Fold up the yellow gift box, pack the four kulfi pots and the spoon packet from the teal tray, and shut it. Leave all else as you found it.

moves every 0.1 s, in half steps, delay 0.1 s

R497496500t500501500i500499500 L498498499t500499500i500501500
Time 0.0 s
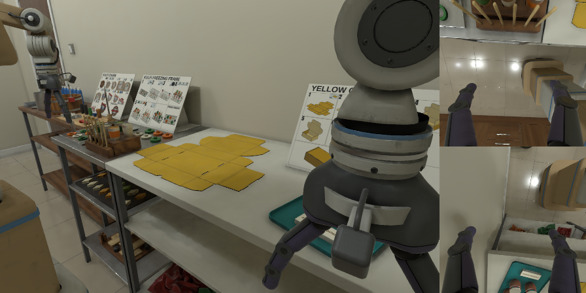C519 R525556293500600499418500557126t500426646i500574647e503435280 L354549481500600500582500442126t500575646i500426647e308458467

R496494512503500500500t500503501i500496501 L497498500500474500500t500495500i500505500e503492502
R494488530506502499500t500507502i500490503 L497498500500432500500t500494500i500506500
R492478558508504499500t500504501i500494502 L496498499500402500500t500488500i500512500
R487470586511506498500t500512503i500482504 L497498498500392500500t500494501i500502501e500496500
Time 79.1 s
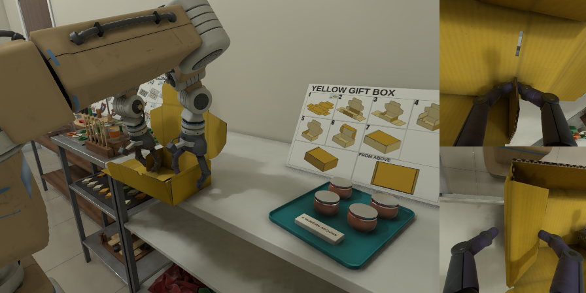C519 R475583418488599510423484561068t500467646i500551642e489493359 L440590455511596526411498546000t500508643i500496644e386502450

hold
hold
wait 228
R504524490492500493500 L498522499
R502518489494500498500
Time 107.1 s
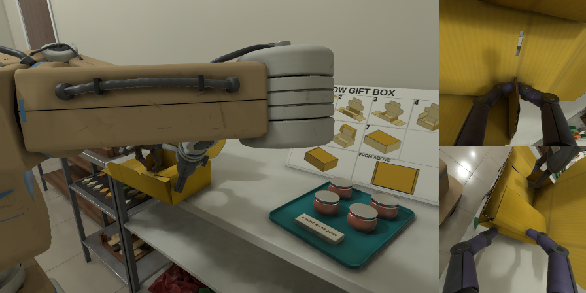C519 R473575409475571566528440575050t500466645i500532647e513510314 L440590455511596526411498546000t500508643i500495644e385503450

R497504503496500502500t500505500i500491499
Ri500489498
hold
Rt500505499
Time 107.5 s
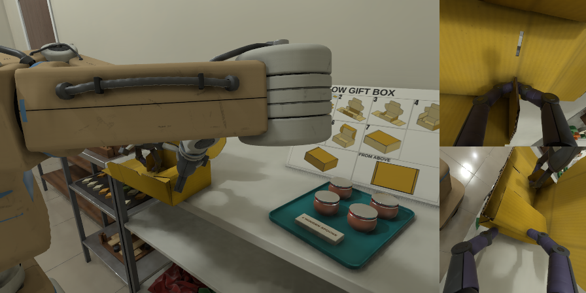C519 R473575409474572564528442576050t500466646i500533647e513510315 L440590455511596526411498546000t500508643i500495644e385503450

R497504500
R496502499493500505500t500504500i500492499
R494502498489500509500t500498500i500500499
R494502495485500511500t500495500i500504500
R492502493483500514500t500493500i500505500
R495500493483500514500t500491500i500507500
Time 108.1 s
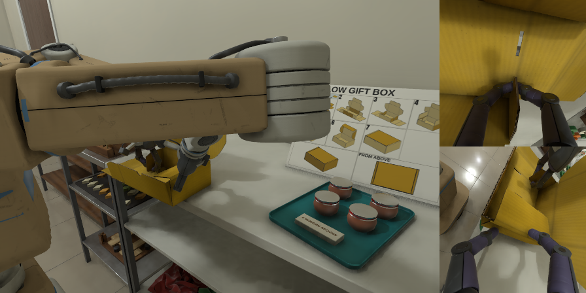C519 R473575408470574560530447579054t500465646i500536646e513509316 L440590455511596526411498546000t500508643i500495644e385503450

R497498492483498514500t500492500i500506500
R497498492483498514500t500493500i500508500
R497498492483500514500t500494500i500508500
R495498493488506514500i500507500e500492506
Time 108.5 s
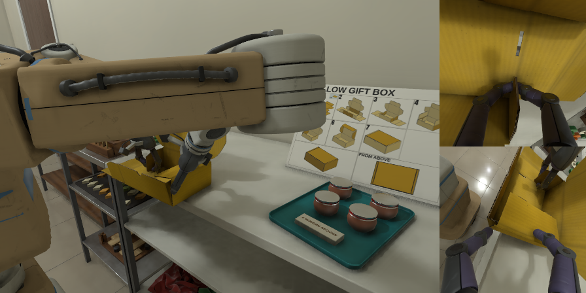C519 R472575406462577551534460585074t500455646i500546646e513508318 L440590455511596526411498546000t500508643i500495644e385503450

R491500495494512513500t500495500i500507500
R490500496497514513500
R489500498497516513500t500497500i500502500
R492500501498516511500
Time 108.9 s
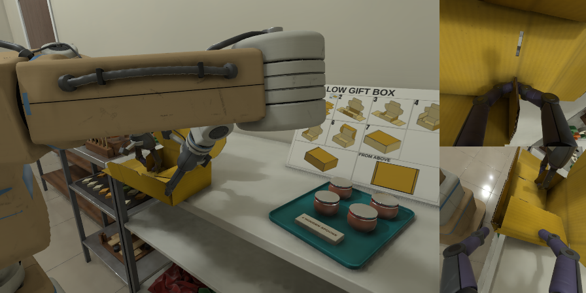C519 R470575405458576550544469584089t500449646i500555646e513508317 L440590455511596526411498546000t500508643i500495644e386502450

R492500501499516510500t500501500
R493500502501516508500t500505500i500492501
R493500505502516507500t500512500i500483501
R493500505502516507500t500519499i500470499
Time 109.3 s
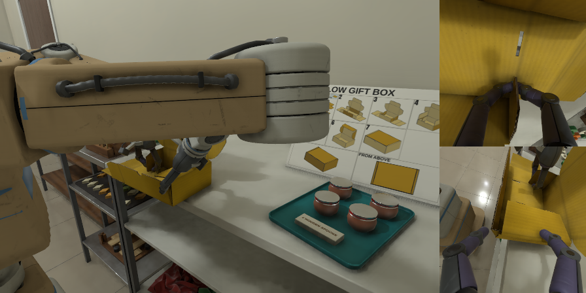C519 R469574405458573555555472579089t500450646i500556646e513510315 L440590455511596526411498546000t500508643i500495644e386502450

R493500502502516507500t500528495i500455493
R496500505503514505500t500531493i500451488
R498502506502510504500t500518495i500471492
R500508506499506502500t500507499i500490498
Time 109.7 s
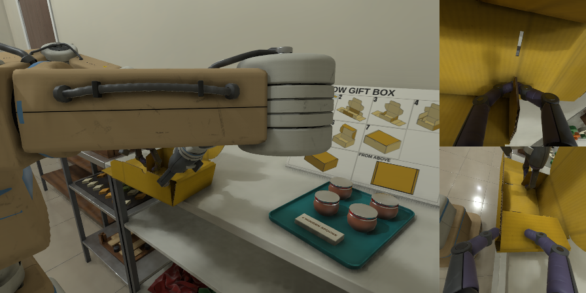C519 R468574406461569561564472572036t500471644i500524643e513512313 L440590455511596526411498546000t500508643i500495644e386502450

R502510507497506500500t500499501i500506503
R503510508t500487502i500522505
R505512510500504500500t500494502i500518505
R505512510t500490501i500527505
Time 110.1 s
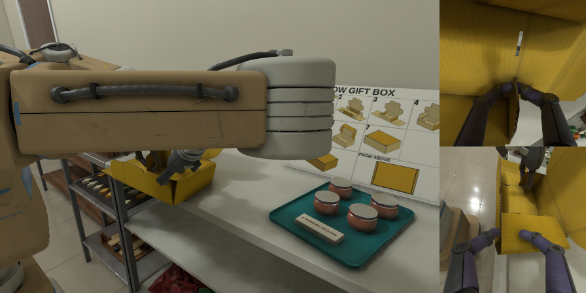C519 R468573407463569563567473569036t500467645i500520642e513512313 L440590455511596526411498546000t500508643i500495644e386502450

R505510507t500496500i500522502
Ri500520501
R502506501i500513500
Rt500502500i500503500
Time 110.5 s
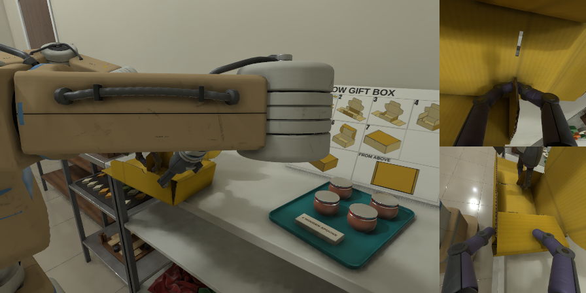C519 R469575408464568564567472569071t500458646i500546647e513513313 L440590455511596526411498546000t500508643i500495644e386502450

Rt500511499i500480499
R499500502500502500500t500523496i500461494
R502498501504504495500t500523495i500460492
R507498501509506492500t500517496i500472495
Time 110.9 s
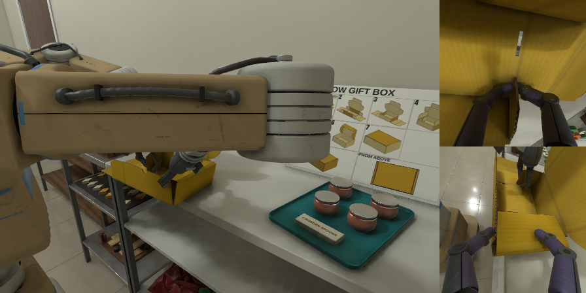C519 R469575409464568564567472568065t500461646i500543646e513514313 L440590455511596526411498546000t500508643i500495644e386502450

R511496502518510489500t500506499i500490499
R516492500525514487500t500499501i500504502
R514492493524520497500t500480502i500526503
R511498488521526510500t500474501i500531502
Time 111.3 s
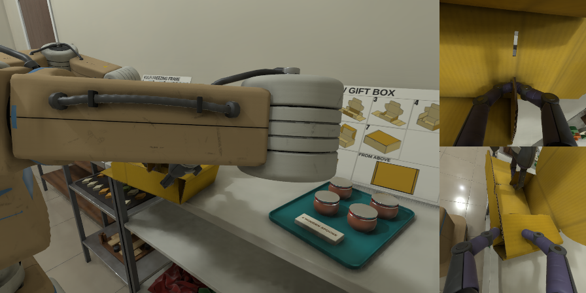C519 R471573408473562574569458560040t500468645i500525644e513517307 L441590455511596526411498546000t500508643i500495644e386502450

R507504482518528519500t500475499
R507506480518528521500t500488499
R507506482514528520500t500499500
R506508484508530521500t500504500e493522478
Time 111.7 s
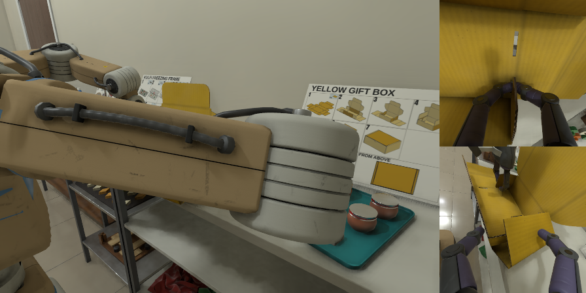C519 R474574406483549586583460540098t500440646i500554647e511524297 L441590455511596526411498546000t500508643i500495644e385502450

R503508487500530524500e496514489
R502508489496528526500t500503500e497512495
R502508489495528524500
R501510490493526523500t500502500
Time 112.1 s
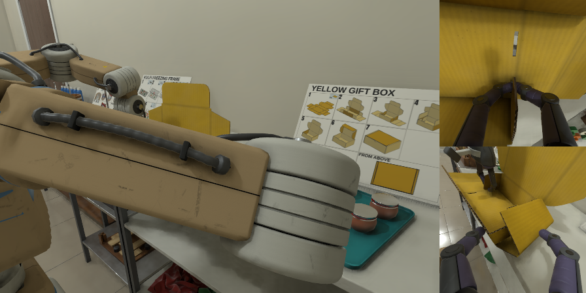C519 R476576402493545589595475520096t500443646i500555646e510528294 L441590455511596526411498546000t500508643i500495644e385503450

R503510497492514525500t500503500
R502510504492498527500
R502506510494484519500t500502501
R499502513495474509500
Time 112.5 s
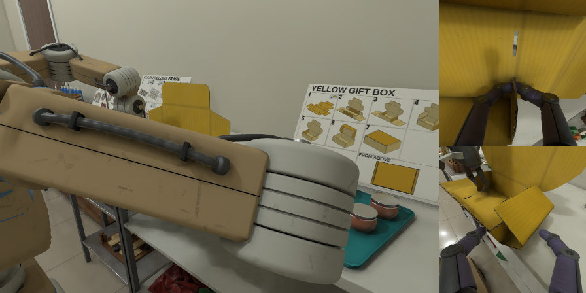C519 R477578401493549587599494511094t500444646i500555646e510527294 L441590455511596526411498546000t500508643i500495644e385503450

R498500514499468502500t500501501
R497498516500466500500
R497496516500466500500t500499500
R497496516500468497500
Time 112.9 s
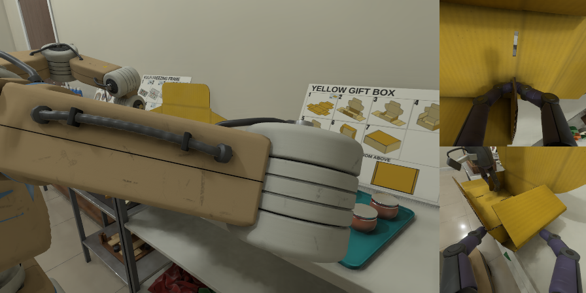C519 R476579404473550583595498532094t500445647i500556646e511524296 L441590455511596526411498546000t500508643i500495644e385503450

R494496516498470496500
R493494518500470494500
R493494518500472494500
R494494513498474493500i500499501e504482541
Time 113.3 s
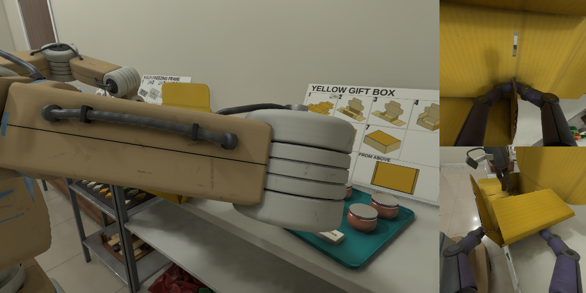C519 R475578407457551575585496552095t500444647i500556646e512523302 L441590455511596526411498546000t500508643i500495644e385503450

R494494510496482489500
R493494508495492485500
R495492503493496481500i500499500
R495490503494498479500
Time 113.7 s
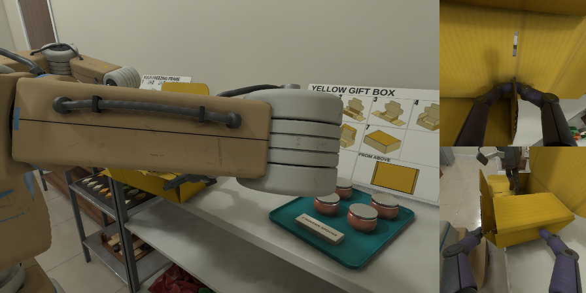C519 R474578409452555568578491562095t500444646i500556647e513519308 L441590455511596526411498546000t500508643i500495644e385503450

R493490502494500479500
R492490501494500479500
R492490503494498479500
R492490506495494482500i500498500
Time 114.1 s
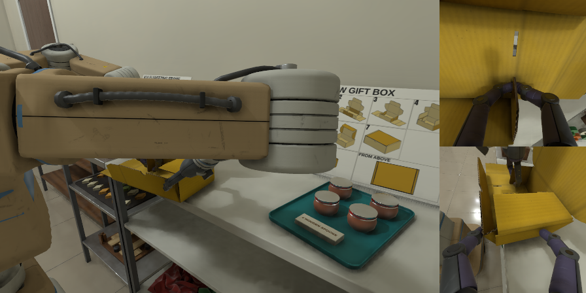C519 R474577409460565565575483563095t500444646i500556647e513515311 L441590455511596526411498546000t500508643i500495644e385503450

R491492508493492483500
R489490506493492483500
R488490508492492485500
R486492509489490485500
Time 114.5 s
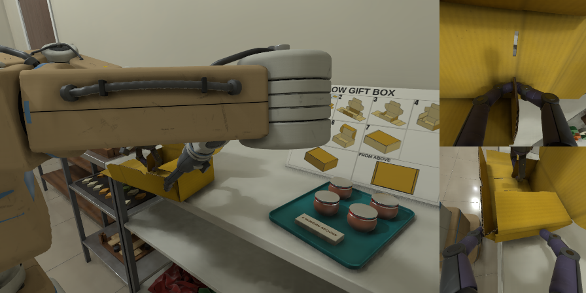C519 R474576409466573560571478567096t500444646i500556646e513510316 L441590455511596526411498546000t500508643i500495644e385503451

R485494511488490487500i500497501
R482494511488488487500i500496501
R482496511486488488500
R481498513485486490500i500494501
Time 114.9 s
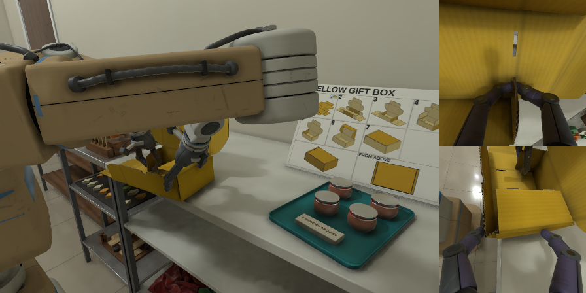C519 R473576410472581552567478571098t500444646i500559646e511505324 L440590455511596526411498545000t500508643i500496644e385503451

R480500514484484491500i500492502
R480502514482482493500i500490502e480474554
R478504516482482493500i500487503e475476556
R477508514480482493500i500484503e472482560
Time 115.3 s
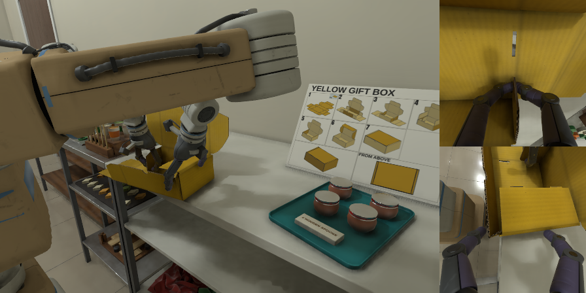C519 R473576411476588541563482576103t500444646i500564645e508500332 L440590456510596526411497545000t500509643i500496644e385502451

R474510512478482494500i500482503e469488560
R474510515478482494500i500480504e465486562
R471512515478482494500i500479504e459490565
R475512513478484494500i500480503e455488564
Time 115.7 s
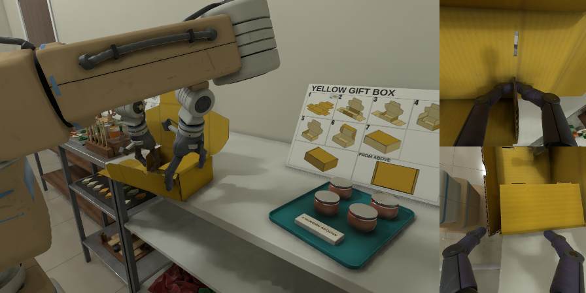C519 R473577411480594529560489579100t500444646i500561645e503496342 L440590456510596527411497545000t500511644i500498643e385503451

R474514512479484497500
R474518512477486499500i500482503
R474520509479486500500i500482503 L502522491
R474518509483486501500i500482502
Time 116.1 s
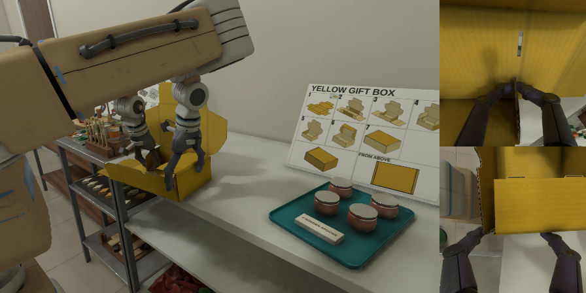C519 R473578412486598514559497580096t500444647i500557646e495493352 L440590456510596527411496545000t500511644i500498643e385503450

hold
R475512505495484506500i500483502
R475510505
hold
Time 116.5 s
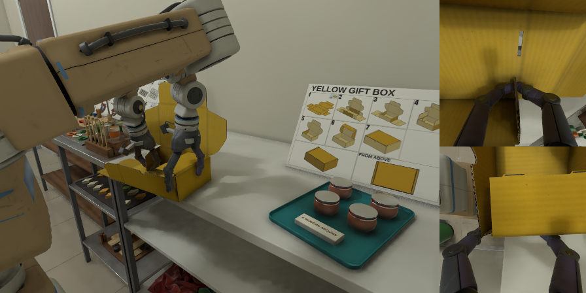C519 R473580412488599508560501580094t500444647i500555646e492493356 L439590456510596527411496545000t500511644i500499643e385503450

Ri500485502
R478508504501490508500
R482508503502494510500i500487502
R486506501502496510500t500500499
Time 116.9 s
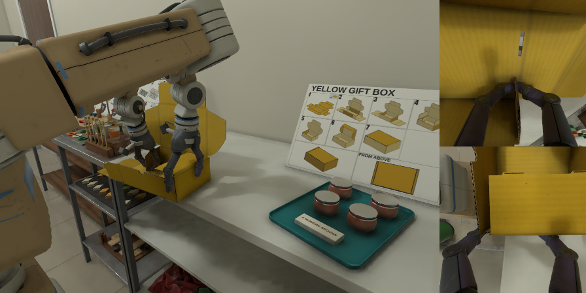C519 R473580412487599508559501580092t500444646i500553647e492493356 L439590456510596527411496545000t500511644i500499643e385503450

R490506499502498510500i500489501
R494504498502500510500
R497502497503502508500i500491501
R500500497505504507500
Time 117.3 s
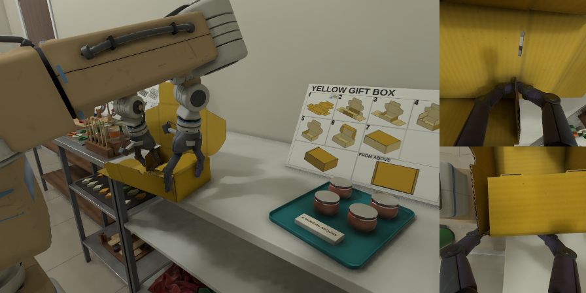C519 R473580412483598511562502578091t500443646i500551648e495495353 L439590456510596527411496545000t500511644i500499643e385503450

R501498496505508507500i500494500
R504498495503508505500i500498500
R504498498503510503500t500501501i500501500
R502498501502510501500i500503500
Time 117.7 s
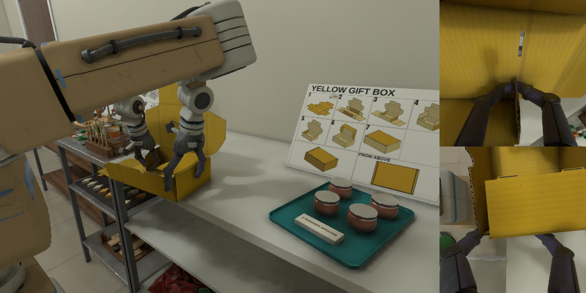C519 R473580412480597515567502575086t500443645i500546648e498496349 L439590456510596527411496545000t500511644i500499643e385503450

R500496503502512501500i500505499
R500494503503512500500i500506499
R499494504501512498500t500501500i500506499
R501494508500508500500i500506499
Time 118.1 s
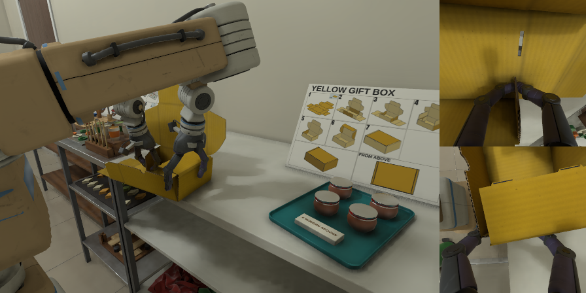C519 R474579412481596518573501569090t500444646i500550648e499497348 L439590456510596527411496545000t500511644i500499643e386503450

R504496514500506500500i500505499
R504496511i500504499
Ri500503499
hold
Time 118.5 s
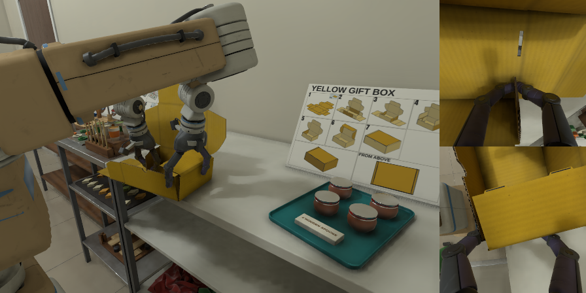C519 R475579414482596519576501565095t500444646i500555647e499497349 L440590456510596527411497545000t500511644i500499643e386503450

hold
R498498499503498503500i500501500 L502524491
R500498497508496507500t500502500i500499500 L502526491
R501500496512494511500
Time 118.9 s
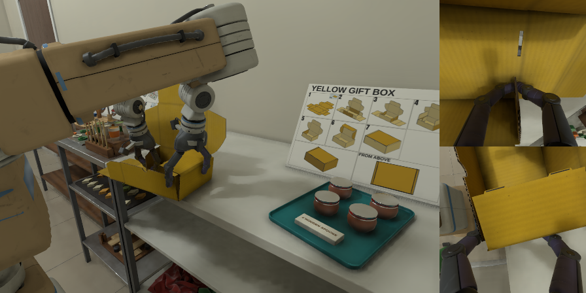C519 R475579414481596520575501566096t500444646i500557646e499497349 L440590456510596527411497545000t500511644i500499643e386503450

R501502496514492512500i500497501 L504528490
R502502494514492512500t500505500i500491501
R501500493512492511500t500509500i500484501
R504500490512486511500t500516500i500475499
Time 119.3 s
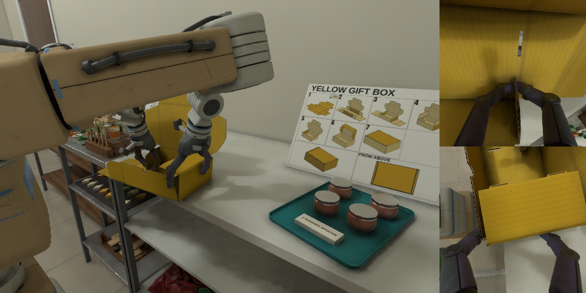C519 R475579414472592528572501569090t500446646i500553647e504500342 L440590456510596527411496545000t500511644i500499643e386503450

R503500487512478511500t500521499i500469497
R506500487511474512500t500512500i500483499
R509500489511472512500t500505500i500490499
R517502502509470511500t500499500i500502500e496502507
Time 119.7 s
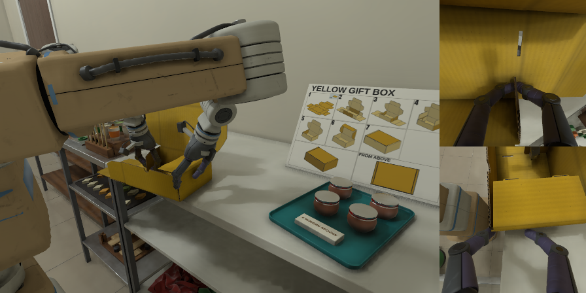C519 R476579411460587530560500580050t500461646i500528646e507503337 L440590456510596527411496545000t500511644i500499643e386503450

R525502514508472507500t500493500i500514501e488496526
R527498536509490502500t500489500i500522501e486500531
R525498548510506498500t500490500i500520501
R514494533517510493500t500495500i500517500
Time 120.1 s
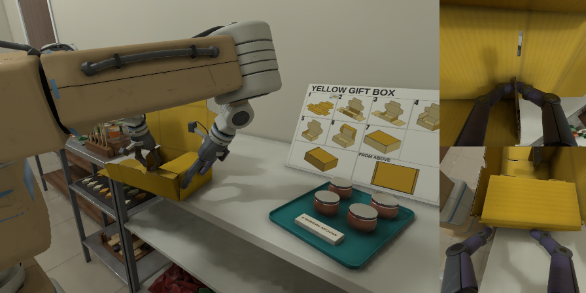C519 R481579416453583530550497587071t500453646i500541647e505504340 L440590456510596527411496545000t500511644i500499643e386503450

R502488513522506487500i500513500
R497484497526504483500i500509499
R495484496529502482500
R495484496529498482500i500501499
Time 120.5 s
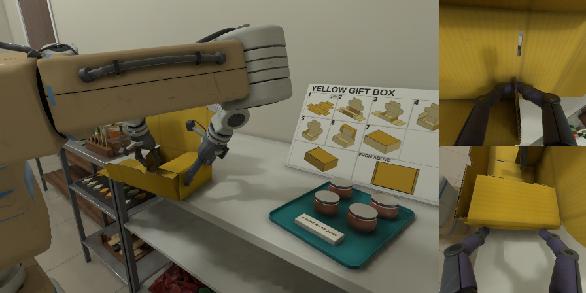C519 R482577419463582544552479583088t500450646i500555646e508505334 L440590456510596527411496545000t500511644i500499643e386503450

R493484496526494483500t500505500i500494501
R491488498519486485500t500511500i500483501
R489492504515476486500t500518499i500473500
R488494505511472488500t500516498i500474498
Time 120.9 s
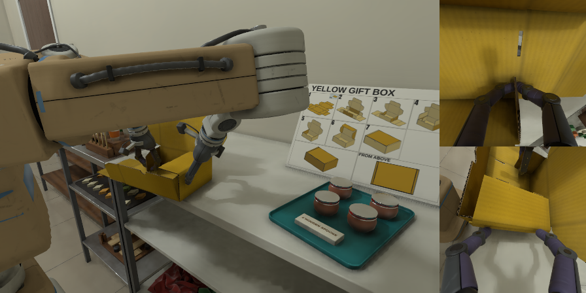C519 R481575418468577555542460581072t500456646i500545647e511506326 L440590456510596527411496545000t500511644i500499643e386503450

R485494505506470490500t500489500i500509500
R483498504499470489500t500480500i500519500e491480529
R483500507494470492500t500485500i500522499
R485498508491470492500t500495499i500508499
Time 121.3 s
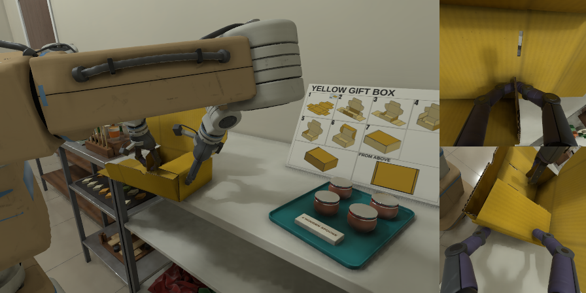C519 R478574419463578550520454587081t500450646i500547647e510504329 L440590456510596527411496545000t500511644i500498643e386503450

R486502507490470494500t500499500i500500499
R492502506488480495500i500497500
R495502506484488500500
R498504506482496500500t500501501i500499501
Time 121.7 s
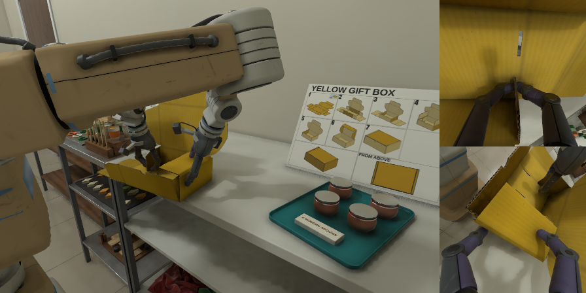C519 R476575420458583537503461592086t500448646i500551646e506500339 L440590456510596527411496545000t500511644i500498643e386502450

R497504503482500500500
R497506497484500500500t500502500i500499501
R492506488486498498500
R482504466488496495500i500497501
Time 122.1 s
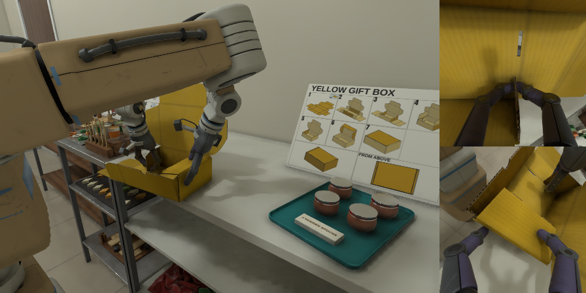C519 R475576420457587526501471596087t500449646i500553646e501498346 L440590456510596527411496545000t500511644i500498643e386503450

R470500450491498492500
R470500455493510496500i500492500
R475500473493522505500i500491500
R482500490494528510500i500490500
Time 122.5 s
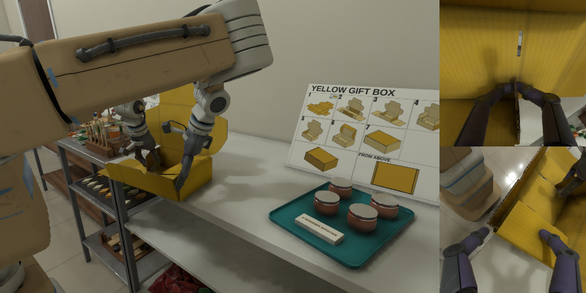C519 R470575413461589523504476597088t500450646i500555646e503497343 L440590456510596527411496545000t500511644i500498643e386503450

R486500498495530512500i500490501e512512484
R489502501496532510500i500490501e506510487
R490502505498532509500i500490501
R492500506498532509500i500490500
